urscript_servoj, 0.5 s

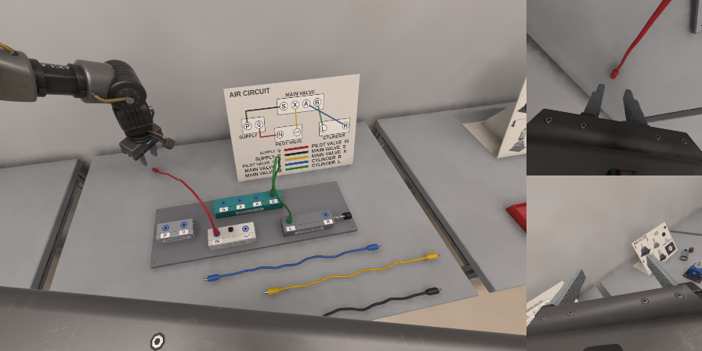R joints 28 139 -40 144 0 -38 -46, 422 -534 503, 93 -29 -21, -30 -95 -5, 110. L joints 99 38 -128 90 -66 -7 -152, 567 413 93, 11 26 -96, -91 41 0, 35. Torso joints 790. Base. Head 5 54. Camera 123 6 656, 58 5 -81, 8 -100 0
servoj([0.4847, 2.4207, -0.7060, 2.5074, -0.0027, -0.6550, -0.8107]) # right
rq_move(0) # right
servoj([1.7326, 0.6578, -2.2293, 1.5707, -1.1451, -0.1254, -2.6560]) # left
rq_move(175) # left
set_torso([0.790])
set_base([0.000, 0.000, 0.0000])
set_head([0.0805, 0.9494])

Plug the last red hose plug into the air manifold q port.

servoj([0.4828, 2.4214, -0.7043, 2.5078, -0.0028, -0.6558, -0.8093]) # right
servoj([1.6461, 0.6407, -2.2406, 1.4942, -1.0747, -0.1530, -2.6927]) # left
set_base([0.000, 0.000, 0.0001])
